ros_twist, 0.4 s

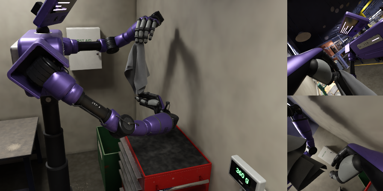R 654 116 360, -82 55 17, 57 82 9, 22, tips 26 58 217, 37 106 220, 7 106 219, -22 107 213, -48 111 191. L 630 36 794, -38 -51 -77, 46 62 -63, 0, tips 28 -75 215, 37 -100 219, 7 -100 218, -21 -96 213, -48 -99 191. Camera 160 -1558 1049, 28 89 -36, 95 -30 1

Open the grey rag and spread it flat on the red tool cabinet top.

right_twist: {linear: {x: -0.001, y: -0.004, z: 0.008}, angular: {x: 0.00, y: 0.00, z: 0.00}}
right_gripper: {position: 0.022}
right_thumb: {thumb_x: 0.000, thumb_y: 0.000, thumb_z: 0.000}
right_index: {index_x: 0.000, index_y: 0.000, index_z: 0.000}
right_middle: {middle_x: 0.000, middle_y: 0.000, middle_z: 0.000}
right_ring: {ring_x: 0.000, ring_y: 0.000, ring_z: 0.000}
right_little: {little_x: 0.000, little_y: 0.000, little_z: 0.000}
left_twist: {linear: {x: 0.000, y: 0.000, z: 0.000}, angular: {x: 0.00, y: 0.00, z: 0.00}}
left_gripper: {position: 0.000}
left_thumb: {thumb_x: 0.000, thumb_y: 0.000, thumb_z: 0.000}
left_index: {index_x: 0.000, index_y: 0.000, index_z: 0.000}
left_middle: {middle_x: 0.000, middle_y: 0.000, middle_z: 0.000}
left_ring: {ring_x: 0.000, ring_y: 0.000, ring_z: 0.000}
left_little: {little_x: 0.000, little_y: 0.000, little_z: 0.000}
